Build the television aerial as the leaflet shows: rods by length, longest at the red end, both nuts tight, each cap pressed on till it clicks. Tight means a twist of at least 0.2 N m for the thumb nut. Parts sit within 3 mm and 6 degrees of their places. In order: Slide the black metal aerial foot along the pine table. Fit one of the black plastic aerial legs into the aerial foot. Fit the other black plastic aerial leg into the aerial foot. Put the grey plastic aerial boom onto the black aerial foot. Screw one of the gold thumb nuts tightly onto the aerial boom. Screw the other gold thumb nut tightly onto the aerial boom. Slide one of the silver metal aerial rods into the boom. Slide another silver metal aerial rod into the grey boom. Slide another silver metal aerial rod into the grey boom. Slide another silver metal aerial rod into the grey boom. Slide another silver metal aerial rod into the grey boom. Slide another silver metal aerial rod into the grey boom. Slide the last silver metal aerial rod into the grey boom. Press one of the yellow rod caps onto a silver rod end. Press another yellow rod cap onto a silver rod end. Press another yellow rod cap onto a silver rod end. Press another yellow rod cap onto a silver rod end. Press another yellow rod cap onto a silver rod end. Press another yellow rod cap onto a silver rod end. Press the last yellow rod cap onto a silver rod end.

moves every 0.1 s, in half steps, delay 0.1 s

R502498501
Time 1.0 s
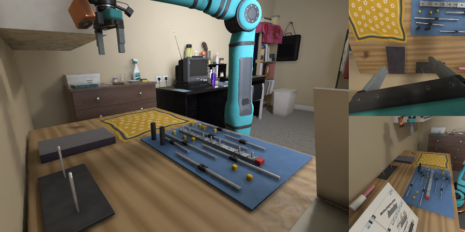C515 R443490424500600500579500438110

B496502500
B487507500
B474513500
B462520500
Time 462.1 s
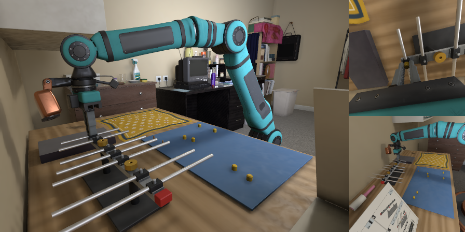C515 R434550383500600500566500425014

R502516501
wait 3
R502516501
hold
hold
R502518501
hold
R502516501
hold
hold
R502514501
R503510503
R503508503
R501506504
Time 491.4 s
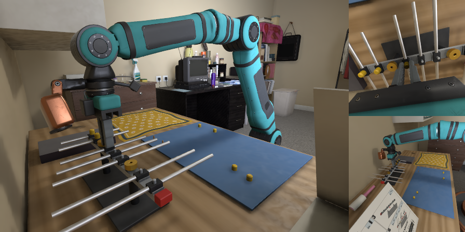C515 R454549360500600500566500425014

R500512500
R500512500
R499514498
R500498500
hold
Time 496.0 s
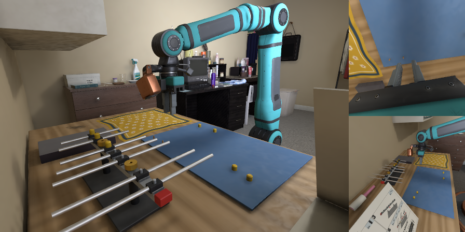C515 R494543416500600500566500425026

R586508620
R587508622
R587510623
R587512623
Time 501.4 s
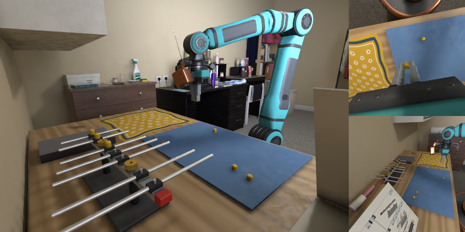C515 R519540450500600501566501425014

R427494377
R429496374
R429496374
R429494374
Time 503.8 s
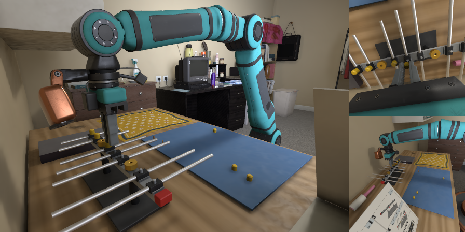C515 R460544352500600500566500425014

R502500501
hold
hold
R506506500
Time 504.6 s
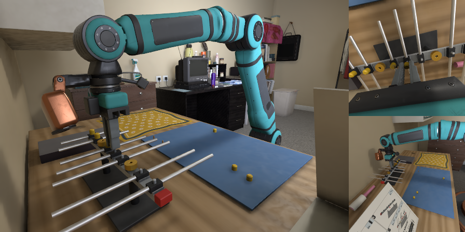C515 R461547352500600500566500425014

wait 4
R502498501
R504500501
R504502501
hold
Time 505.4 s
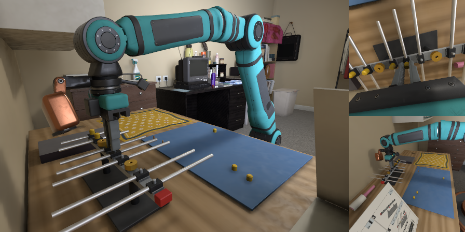C515 R461547352500600500566500425014

R504502499
R502502501
R502504501
R502504501
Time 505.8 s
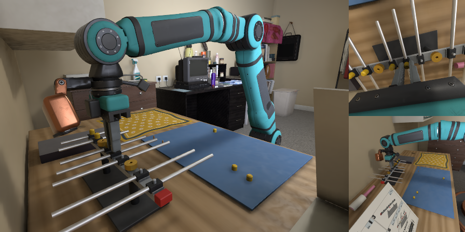C515 R461548352500600500566500425014

R502504501
R502504499
hold
R502502499
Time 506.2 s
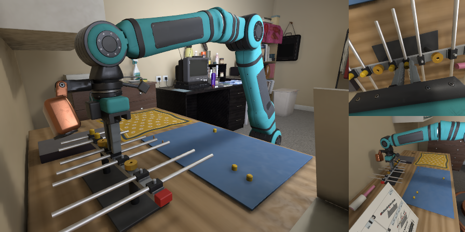C515 R461549352500600500566500425014

R502502501
R504504501
R504506501
R504508501
R502510501
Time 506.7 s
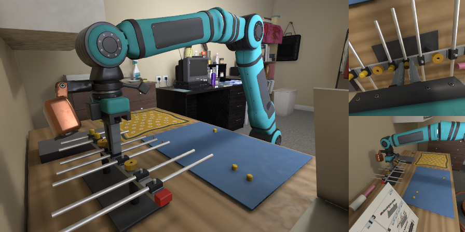C515 R461549352500600500566500425014

R502498499
hold
hold
hold
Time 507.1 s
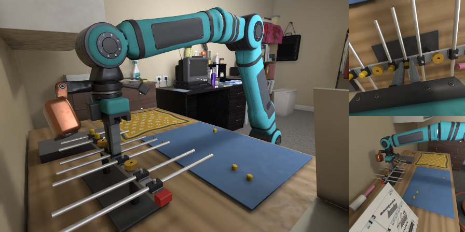C515 R461550352500600500566500425014

hold
hold
R504494501
hold
R504492501
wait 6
R504494501500500500514
R504494501500500500512
hold
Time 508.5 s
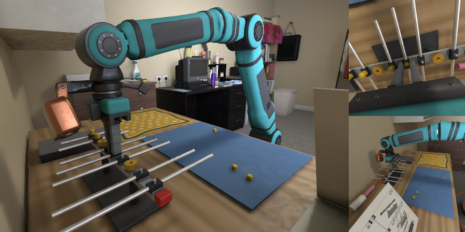C515 R461549352500600500566500425027

hold
R500500500
hold
hold
hold
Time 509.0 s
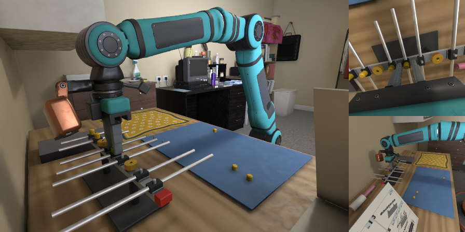C515 R461549352500600500566500425026

hold
R502486501
R504474501
R508450508
R517434518
R540442547
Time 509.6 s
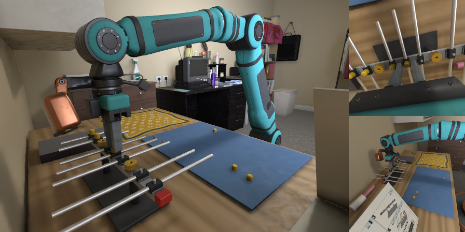C515 R461547353500600500566500425026

R562460574
R582482596
R592496603
R595504607
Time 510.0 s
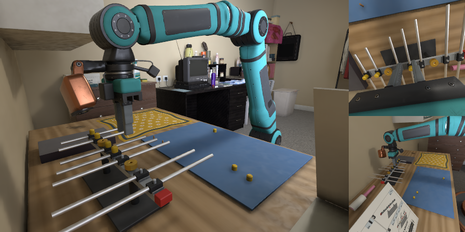C515 R468540361500600500566500425026

R596506609
R596506609
R598508608
R597508606
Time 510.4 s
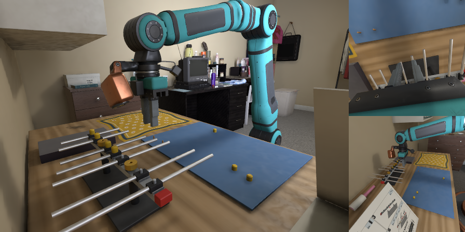C515 R482541377500600500566500425026

R600508608
R598506608
R596506611
R594506609
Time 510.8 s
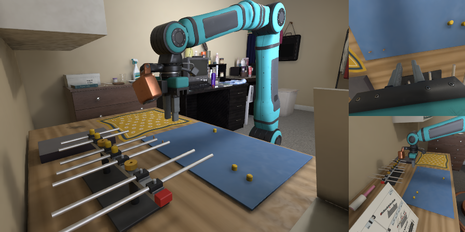C515 R496542393500600500566500425026

R594508609
R593508607
R596510609
R596508609
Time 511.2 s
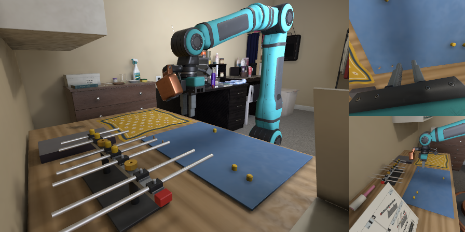C515 R510544409500600500566500425026

R595510607
R597512606
R595520605
R588542596
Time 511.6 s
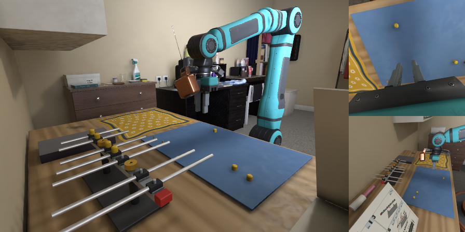C515 R524546425500600500566500425026

R579564584
R562584568
R547588551
R532576535
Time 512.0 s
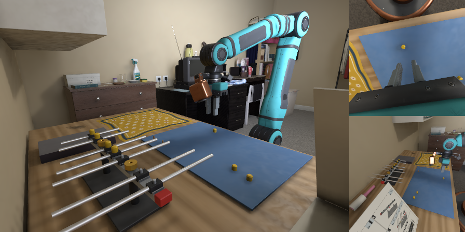C515 R537553438500600500566500425026

R521556523
R512532513
hold
hold
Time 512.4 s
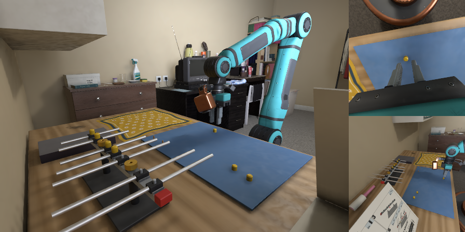C515 R541564442500600500566500425026

hold
hold
R501508502
R501516502
R499534502
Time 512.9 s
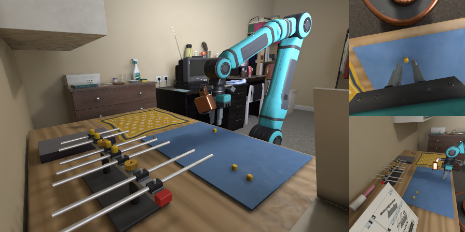C515 R541565443500600500566500425026

R499546502
R499546502
R499538502
R501524502
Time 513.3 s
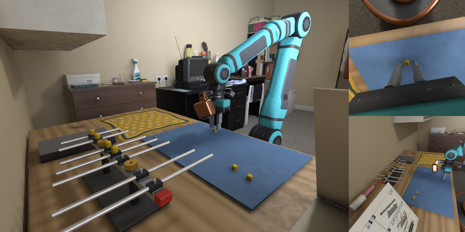C515 R540570443500600500566500425026

hold
R501504502
hold
hold
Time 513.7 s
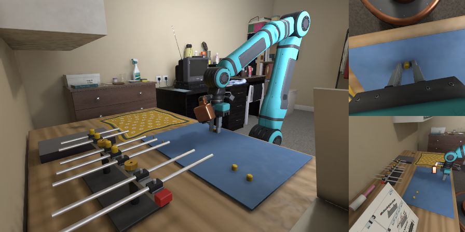C515 R540574443500600500566500425026

hold
R501498502500500500474
hold
hold
R502498499
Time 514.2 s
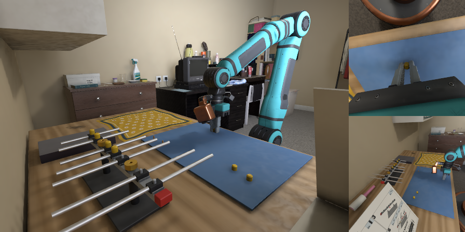C515 R540574443500600500566500425014

hold
hold
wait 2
R501488502
R501474502
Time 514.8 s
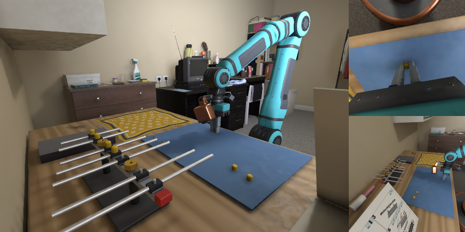C515 R540574443500600500566500425014

R501450502
R502426501
R502398501
R502378499
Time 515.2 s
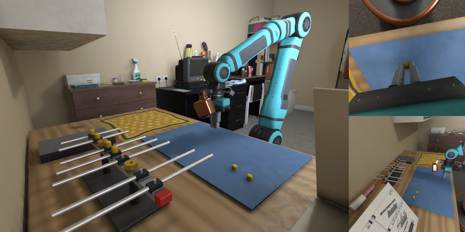C515 R540567443500600500566500425014

R498366492
R489366482
R470388458
R451416435
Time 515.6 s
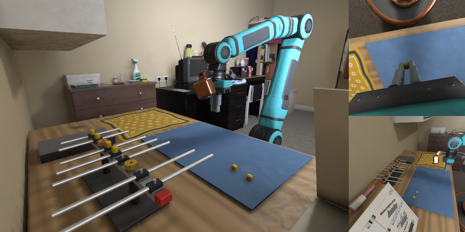C515 R540548442500600500566500425014

R434450410
R424474396
R418488390
R416494388
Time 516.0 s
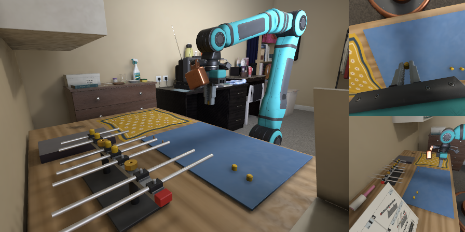C515 R530539429500600501566500425014

R416494388
R418494388
R418494390
R419494391
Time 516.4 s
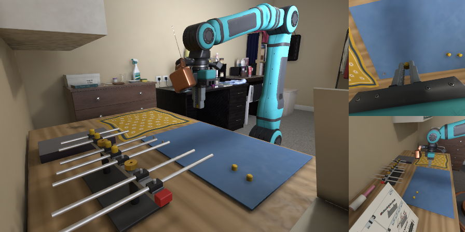C515 R517539412500600501566500425014

R418494390
R418494388
R417496386
R417496386
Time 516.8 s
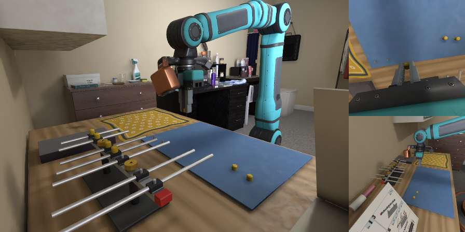C515 R505538396500600501566500425014

R418496388
R418496388
R420498387
R419498385
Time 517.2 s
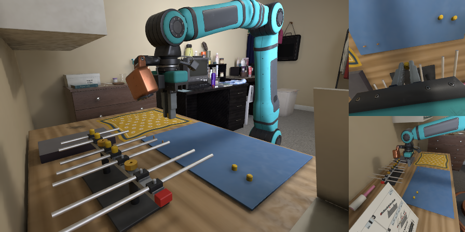C515 R492538379500600501566500425014

R422500387
R420498387
R420500387
R420502389
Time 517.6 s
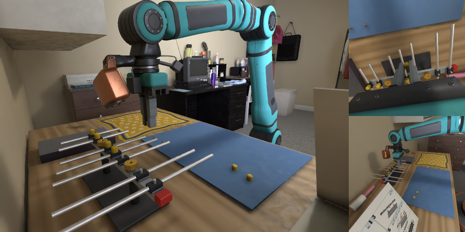C515 R480538362500600501566500425014

R430516403
R444532422
R464538450
R480538472
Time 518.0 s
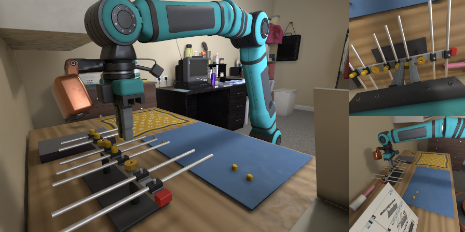C515 R469541347500600501566500425014

R493524489
hold
hold
hold
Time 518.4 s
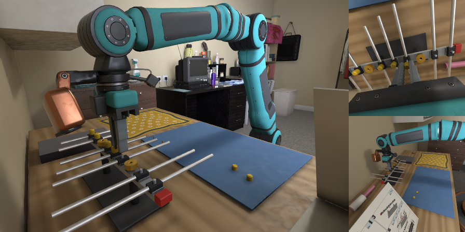C515 R467545345500600500566500425014

hold
R502506499
R502512499
R504514499
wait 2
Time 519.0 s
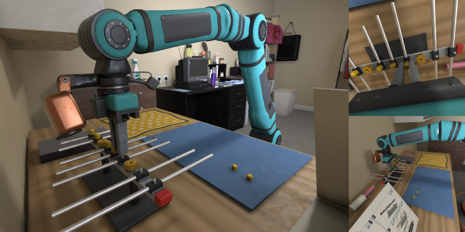C515 R467547345500600500566500425014

R502498501
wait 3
R501498502
R502500499
R502502499
R502504499
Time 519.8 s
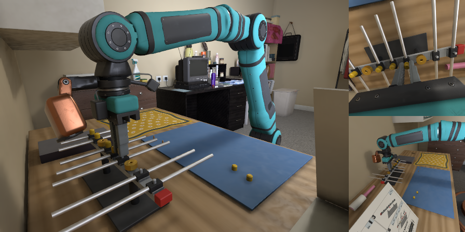C515 R467547345500600500566500425014

R502504499
hold
R502502501
R502502501
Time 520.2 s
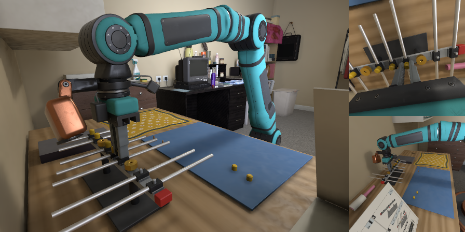C515 R467548345500600500566500425014

R502504501
R502506501
R501506502
R501506502
